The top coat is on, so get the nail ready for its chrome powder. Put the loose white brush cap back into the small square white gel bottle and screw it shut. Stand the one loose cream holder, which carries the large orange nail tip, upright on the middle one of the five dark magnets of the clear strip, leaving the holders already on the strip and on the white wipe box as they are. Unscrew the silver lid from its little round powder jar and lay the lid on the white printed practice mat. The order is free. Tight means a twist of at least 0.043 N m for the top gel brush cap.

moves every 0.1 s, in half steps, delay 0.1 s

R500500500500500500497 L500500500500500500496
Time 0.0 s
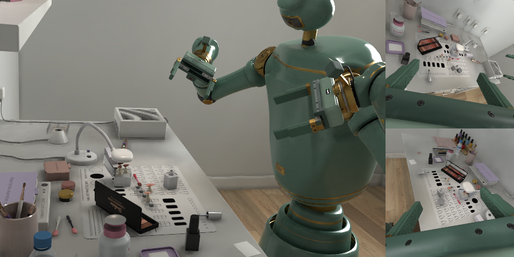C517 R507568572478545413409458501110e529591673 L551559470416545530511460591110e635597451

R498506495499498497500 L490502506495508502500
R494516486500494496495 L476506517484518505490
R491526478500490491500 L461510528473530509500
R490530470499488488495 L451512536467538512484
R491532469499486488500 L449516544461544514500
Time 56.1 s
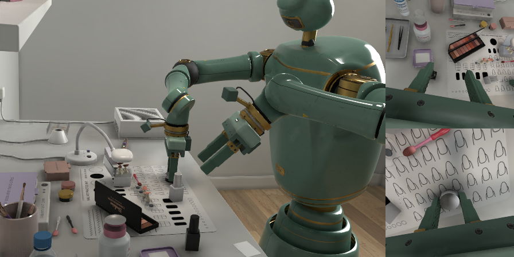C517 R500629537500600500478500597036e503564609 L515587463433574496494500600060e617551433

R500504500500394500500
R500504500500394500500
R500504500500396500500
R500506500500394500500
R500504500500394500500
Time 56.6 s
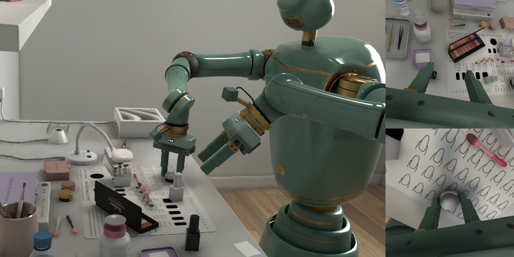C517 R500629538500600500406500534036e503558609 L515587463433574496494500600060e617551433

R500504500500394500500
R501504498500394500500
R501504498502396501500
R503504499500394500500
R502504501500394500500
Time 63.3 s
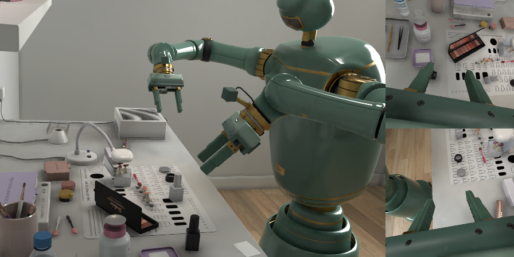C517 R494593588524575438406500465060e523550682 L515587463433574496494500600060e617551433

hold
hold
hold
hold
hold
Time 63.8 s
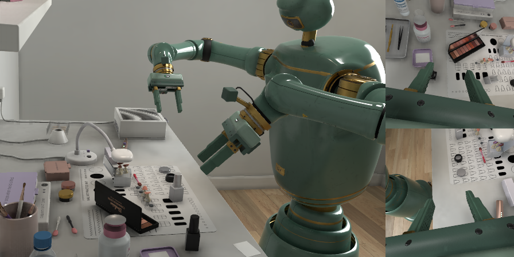C517 R494593588524575438406500465060e523550682 L515587463433574496494500600060e617551433

done
